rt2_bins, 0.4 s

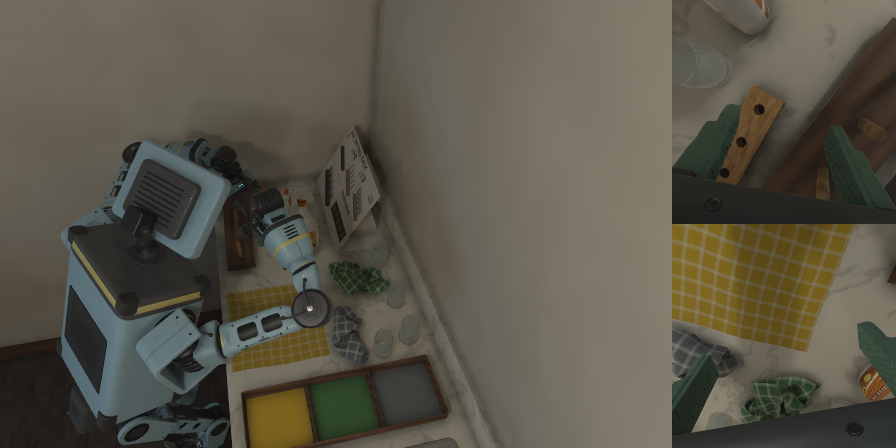R 406 -146 268, 0 0 -100, 0 100 0, 110. L 537 174 156, 21 -32 -92, -96 12 -26, 67. Base. Camera -114 -1002 1396, 47 52 -71, 75 -66 1

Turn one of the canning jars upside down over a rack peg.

0 128 128 128 128 128 128 0 157 129 122 98 142 168 89 128 128 128
